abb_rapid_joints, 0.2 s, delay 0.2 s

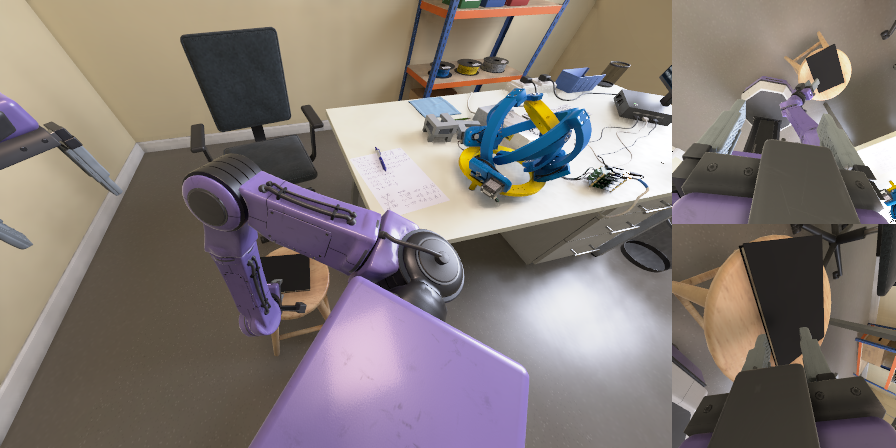R joints 109 -10 20 115 -92 -66 107, 401 -208 521, 38 -51 -77, 46 -61 64, 40. L joints 150 -14 39 53 30 -117 79, 487 -47 1020, 0 0 -100, 0 -100 0, 94. Torso joints 525. Camera 89 -64 1234, 32 -53 -79, -85 -52 0
T_ROB_R: MoveAbsJ [109.0,-10.3,19.5,114.6,-91.9,-65.5,107.2], vmax, fine, tool0;
T_ROB_R: g_MoveTo 40.4;
T_ROB_L: MoveAbsJ [150.0,-13.8,39.0,53.0,30.4,-117.1,78.6], vmax, fine, tool0;
T_ROB_L: g_MoveTo 94.0;
Set_torso [524.6];

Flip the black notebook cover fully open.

T_ROB_R: MoveAbsJ [105.0,-10.7,17.6,110.9,-93.6,-64.7,107.4], vmax, fine, tool0;
T_ROB_L: MoveAbsJ [149.9,-13.8,38.9,52.8,30.4,-117.2,78.6], vmax, fine, tool0;
